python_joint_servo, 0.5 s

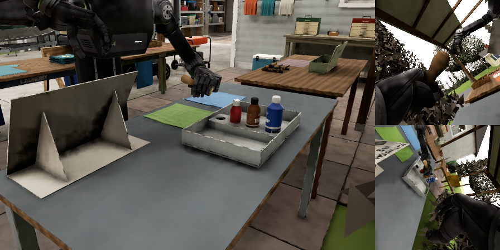R joints 65 92 -52 123 115 -54 -60, 437 -297 1170, 48 -2 -88, 19 98 8, 40, tips 12 13 104, 18 66 105, 3 66 105, -11 66 102, -23 68 92. L joints 0 40 -27 113 140 -26 -96, 429 61 991, 36 -79 -49, -32 39 -86, 0, tips 11 -43 100, 17 -39 102, 3 -45 103, -10 -45 100, -24 -50 91. Torso joints 793. Base. Camera 1071 -619 1260, -66 66 -37, 71 71 0
right.servo_j([1.142, 1.613, -0.906, 2.153, 2.000, -0.939, -1.041])
right.gripper.move(0.040)
right.move_thumb(0.012, 0.013, 0.104)
right.move_index(0.018, 0.066, 0.105)
right.move_middle(0.003, 0.066, 0.105)
right.move_ring(-0.011, 0.066, 0.102)
right.move_little(-0.023, 0.068, 0.092)
left.servo_j([-0.003, 0.704, -0.478, 1.971, 2.436, -0.460, -1.678])
left.gripper.move(0.000)
left.move_thumb(0.011, -0.043, 0.100)
left.move_index(0.017, -0.039, 0.102)
left.move_middle(0.003, -0.045, 0.103)
left.move_ring(-0.010, -0.045, 0.100)
left.move_little(-0.024, -0.050, 0.091)
torso.move(0.793)
base.move(0.000, 0.000, 0.000)

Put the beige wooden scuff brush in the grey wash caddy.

right.servo_j([1.141, 1.613, -0.906, 2.153, 1.999, -0.938, -1.041])
right.move_middle(0.003, 0.065, 0.105)
left.servo_j([-0.291, 0.548, -0.239, 2.022, 2.476, -0.481, -1.597])
left.move_thumb(0.018, -0.057, 0.093)
left.move_index(0.017, -0.031, 0.098)
left.move_middle(0.003, -0.042, 0.101)
left.move_little(-0.024, -0.048, 0.091)
base.move(0.000, 0.000, -0.001)
